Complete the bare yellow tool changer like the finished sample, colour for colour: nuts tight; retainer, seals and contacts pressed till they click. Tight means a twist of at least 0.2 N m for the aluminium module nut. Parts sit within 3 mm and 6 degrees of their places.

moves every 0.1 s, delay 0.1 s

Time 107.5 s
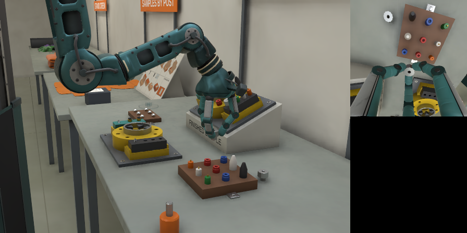C516 R523577483501600499401501489018t500484652i515509652m484509652e448534453

R457497537501482501500
R458497537501481501500
R459497537501480501500
R459497538500479501500
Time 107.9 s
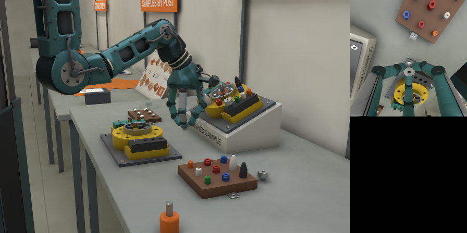C516 R505576499501600499407500463018t500484652i515509652m484509652e441534450

R459497538500479501500
R459497538501480501500
R458497537501480501500
R459497536501481501500
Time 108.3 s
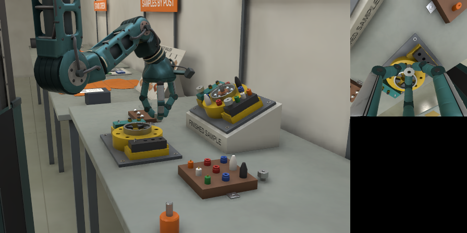C516 R487574515501600499423500437018t500484652i515509652m484509652e442534449

R459497537501481501500
R459497538500482501500
R461500536500484501500
R464503534501486501500
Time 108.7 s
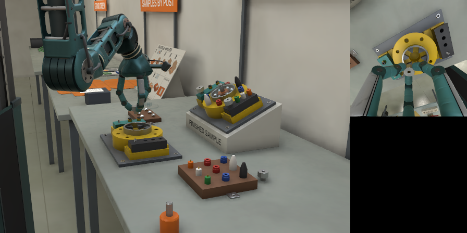C516 R469573530501600499443500418018t500484652i515509652m484510652e444534455

R471509527501489501500i483492490m519488488
R479515518500492501500
R489516509i483492491
R496514503501498501500
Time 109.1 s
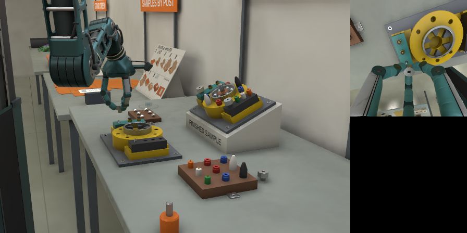C516 R457576542500600499458499409018t500484652i515509651m484509652e444534463

R500509500i483492491m518488489
Ri483492491m518488489
Ri483492491m518488489
Ri483492491m519488489
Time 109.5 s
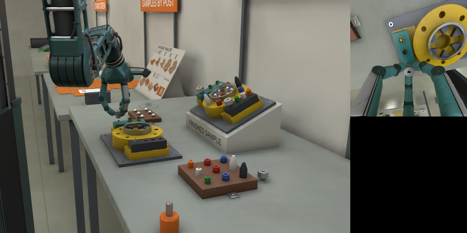C516 R456580543500600500460499408018t500484652i515509652m484509652e444534462

Ri483492491m519488489
Ri483492491m519488489
Ri483492491m519488489
Ri483492491m519488488
Ri483492491m519488488
R500502501i483492491m519488488
R500505501i483492491m519488488
R500505500i483492491m519488488
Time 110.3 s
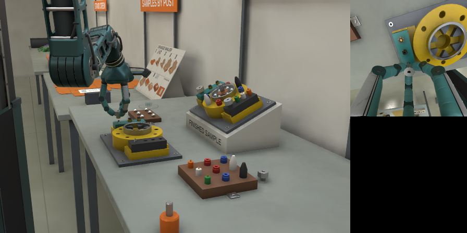C516 R456581543500600500460500408018t500484652i515509652m484509652e444534462

R500504500i483492491m519488488
R500503500i483492491m519488488
R500503500i483492491m519488488
R500504500t499513494i483492491m519488488
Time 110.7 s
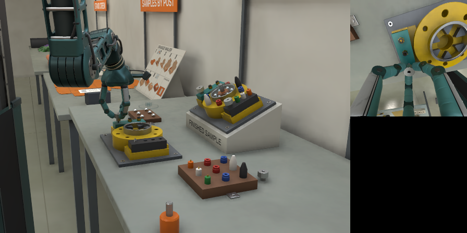C516 R456583543499600500460500408018t500484652i515509652m484509652e444534462

R500504500t499513494i483492491m518488488
R500504500t499513494i483492491m518488489
R500500500t499513494i483492491m518488489
Rt499513494i483492491m518488489
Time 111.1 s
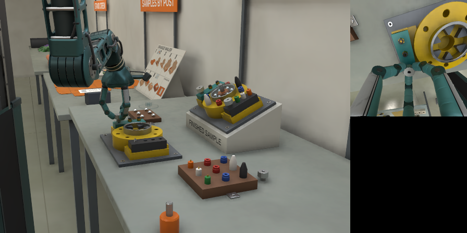C516 R456583543500600500460500408018t500484652i515509652m484509652e444534462

Rt499513493i483492491m518487488
Rt499513494i483492491m518488489
Rt499513494i483492491m518487489
Rt499513494i483492491m518487489
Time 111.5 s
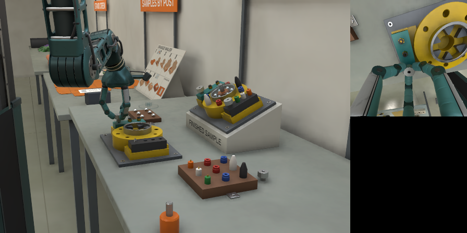C516 R456583543500600500460500408018t500484652i515509652m484510652e444534462

R499501500500509500500t499513494i483493491m518487489
R499501499500526500500t499513494i483493491m518487489
R499502499500537500500t499513494i483493491m518487489
R499502500499541500500t499513493i483493491m518487488
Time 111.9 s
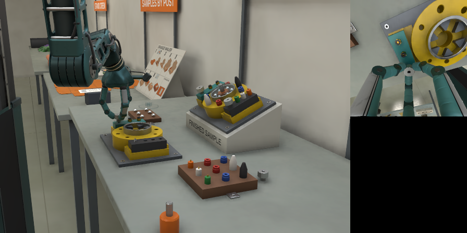C516 R456583543499600500445500417018t500484652i515509652m484509652e443534463

R499502500499541500500t499513494i483493491m518487489
R499502500500542499500t499513493i483493491m518487488
R499501500500542499500t499513494i483493491m518487489
R499502500499541500500t499513494i483493491m518487489
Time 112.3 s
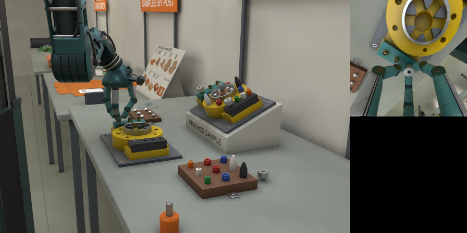C516 R456583543500600500407500463018t500484652i515509651m484509652e442532471

R499502500499532500500t499513494i483493491m518487489
R500501501499516500500t499513494i483493491m518487489
Rt499513494i483493491m518487489
Rt499513494i483493491m518487489
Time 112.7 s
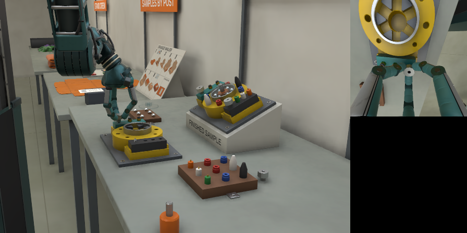C516 R456583543500600500400500506018t500484652i515509651m484509652e442530478

Rt499513494i483493491m518487489
R500499500t499513494i483493491m518487489
R500498501t499513494i483493491m518487489
R499498501t499513493i483493491m518487488
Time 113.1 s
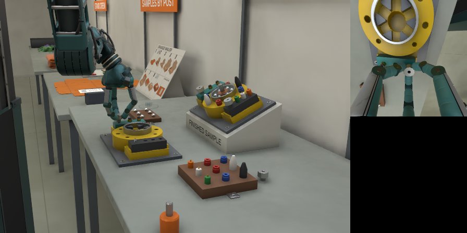C516 R456583543500600500400500507018t500484652i515509652m484509652e442530478

Rt499513493i483493491m518487488
Rt499513493i483493491m518487488
Rt499513493i483493491m518487488
Rt499513493i483493491m518487488
R500500500t499513493i483493491m518487488
Rt499513493i483493491m518487488
Rt499513494i483493491m518487489
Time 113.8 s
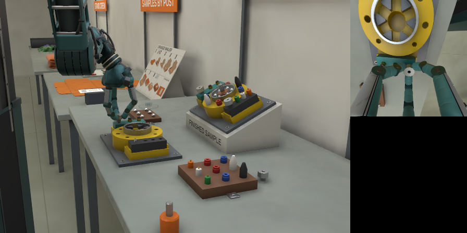C516 R456583543500600499400500507018t500484652i515509652m484509652e442530478

Rt499513494i483493491m518487489
Rt499513494i483493492m518487489
Rt499513494i483493492m518487489
Rt499513494i483493492m518487489
Rt499513494i483493491m518487489
Rt499509496i488495494m513490493
Rt500503499i496499499m504497498
R499499500t500499500i501500500m499500500
Rt500499500i501501500
Rt500498500i502501500m499501500
Rt500498499m498501499
Rt500493500i505503500m494503500
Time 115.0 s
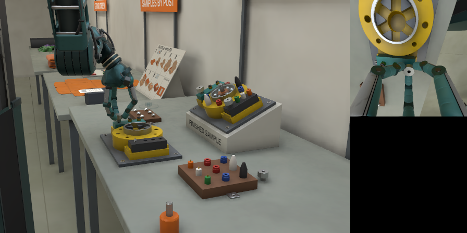C516 R456583543500600500400500507023t500481652i517510652m482510652e442530478

Rt500489500i507504500m493504500
R501500500t500491500
hold
Rt500499500i502501500
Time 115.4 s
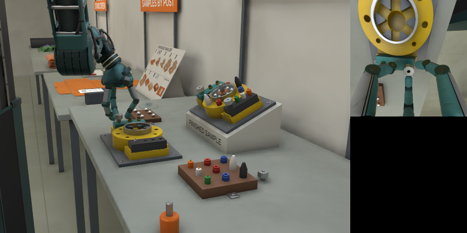C516 R456583543500600500400500507038t500472652i523513652m476514652e442530478

hold
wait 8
R501499502
R504499508501500500500
R506499514
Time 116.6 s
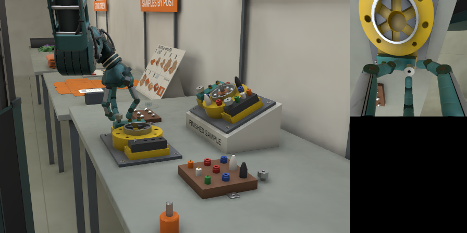C516 R456583543500600499400500507042t500471652i525514652m475515652e442530479

R502499514
R496499512
R495500511
R496500510i493496498
